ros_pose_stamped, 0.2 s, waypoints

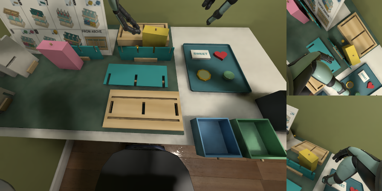R 570 -152 1000, 9 42 -90, 100 -8 6, 54, tips 13 6 105, 17 73 106, 4 73 105. L 558 10 1007, 19 -86 -48, 3 -48 87, 81, tips 13 10 103, 18 -89 104, 3 -90 105. Base. Camera 269 3 1130, 42 3 -91, 3 -100 -1
right_pose: {position: {x: 0.5696, y: -0.1522, z: 0.9998}, orientation: {x: -0.711, y: -0.667, z: -0.181, w: 0.128}}
right_gripper: {position: 0.0544}
right_thumb: {thumb_x: 0.0127, thumb_y: 0.0061, thumb_z: 0.1046}
right_index: {index_x: 0.0173, index_y: 0.0730, index_z: 0.1056}
right_middle: {middle_x: 0.0036, middle_y: 0.0733, middle_z: 0.1052}
left_pose: {position: {x: 0.5577, y: 0.0095, z: 1.0073}, orientation: {x: 0.858, y: 0.062, z: 0.074, w: 0.504}}
left_gripper: {position: 0.0806}
left_thumb: {thumb_x: 0.0127, thumb_y: 0.0105, thumb_z: 0.1033}
left_index: {index_x: 0.0178, index_y: -0.0891, index_z: 0.1042}
left_middle: {middle_x: 0.0034, middle_y: -0.0896, middle_z: 0.1052}
base: {forward: 0.0000, left: 0.0000, turn_left: 0.000}

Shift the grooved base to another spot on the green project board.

right_pose: {position: {x: 0.5698, y: -0.1523, z: 0.9993}, orientation: {x: -0.711, y: -0.667, z: -0.181, w: 0.128}}
right_thumb: {thumb_x: 0.0120, thumb_y: 0.0052, thumb_z: 0.1045}
right_index: {index_x: 0.0173, index_y: 0.0728, index_z: 0.1056}
right_middle: {middle_x: 0.0035, middle_y: 0.0729, middle_z: 0.1052}
left_pose: {position: {x: 0.5610, y: 0.0402, z: 0.9982}, orientation: {x: 0.917, y: 0.006, z: 0.115, w: 0.382}}
left_thumb: {thumb_x: 0.0127, thumb_y: 0.0103, thumb_z: 0.1033}
left_index: {index_x: 0.0178, index_y: -0.0890, index_z: 0.1043}
left_middle: {middle_x: 0.0034, middle_y: -0.0895, middle_z: 0.1053}
base: {forward: 0.0001, left: -0.0003, turn_left: 0.000}
